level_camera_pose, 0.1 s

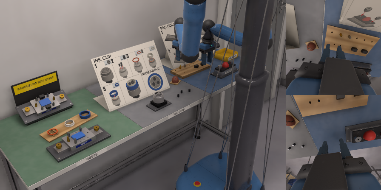R 348 851 1862, 0 100 0, 78 1 62, 40. L 194 855 1943, 0 100 -1, 78 0 63, 24. Base. Camera 968, -2 50 87, 100 5 0
R587713715500600500578501562040 L549714736500600499578500563024 B500500500

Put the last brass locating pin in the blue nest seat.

L549718744500600500578500563024
